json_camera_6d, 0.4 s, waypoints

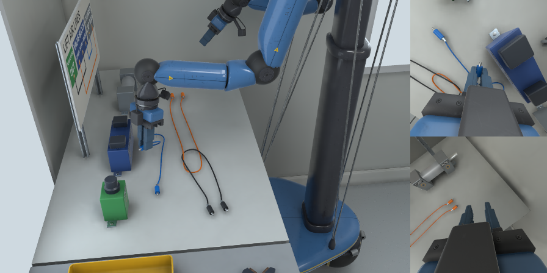R 3 -368 1604, -55 52 65, 37 -54 75, 30. L -176 22 1252, -9 88 46, -73 -37 57, 13. Base. Camera 810, -3 -82 -58
{"right": {"position": [0.003, -0.368, 1.604], "rotation": [-0.747, -0.657, -0.102, 0.373, -0.542, 0.753], "gripper": 0.030}, "left": {"position": [-0.176, 0.022, 1.252], "rotation": [-0.675, 0.284, -0.680, -0.732, -0.373, 0.571], "gripper": 0.013}, "base": [0.000, 0.000, 0.000]}

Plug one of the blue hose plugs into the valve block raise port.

{"right": {"position": [0.003, -0.368, 1.604], "rotation": [-0.747, -0.657, -0.102, 0.373, -0.542, 0.753], "gripper": 0.030}, "left": {"position": [-0.178, -0.025, 1.322], "rotation": [-0.958, 0.014, -0.285, -0.245, -0.553, 0.797], "gripper": 0.007}, "base": [0.000, 0.000, 0.000]}
